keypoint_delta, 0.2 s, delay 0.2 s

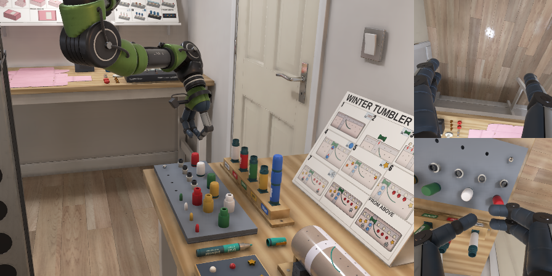R -20 416 1185, 1 100 0, -56 1 83, 16, tips 0 -17 129, 12 16 131, -12 16 131. L -472 280 1875, 0 100 0, -93 0 -36, 126, tips 0 75 145, 12 -74 147, -12 -74 147. Base. Camera 519, 1 33 94, 100 -2 0

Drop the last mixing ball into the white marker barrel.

R430531514498501500499500501t500500500i500500500m500500500 L500500500500500500500500500 B500500500
